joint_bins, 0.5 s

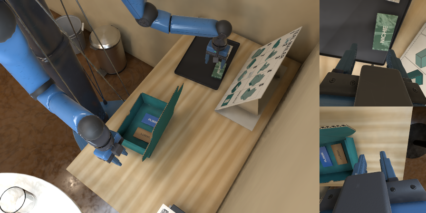R joints 15 -15 128 4 -98 -13, 379 -280 996, 26 0 -97, -1 -100 0, 32. L joints 16 18 71 0 -89 73, 524 348 884, -1 1 -100, 100 0 -1, 66. Torso joints 819. Base. Camera 667 -453 1912, -24 41 -88, 90 44 -4

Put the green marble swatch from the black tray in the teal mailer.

128 128 128 128 128 128 87 133 147 93 128 145 138 180 128 128 128 128
